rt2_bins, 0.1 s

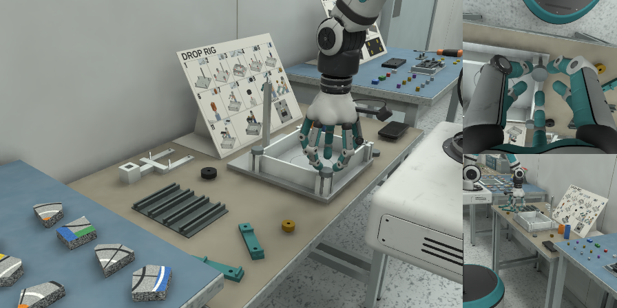R 354 -93 99, 0 0 -100, 72 70 0, 44, tips 0 -30 147, 28 -9 146, 18 24 147, -18 24 146, -29 -9 146. Base. Camera 36 642 471, 56 -71 -42, -79 -62 0

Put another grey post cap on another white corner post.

0 128 128 128 128 128 128 185 128 128 128 128 128 128 128 128 128 128 128 128 128 128 128 128 128 128
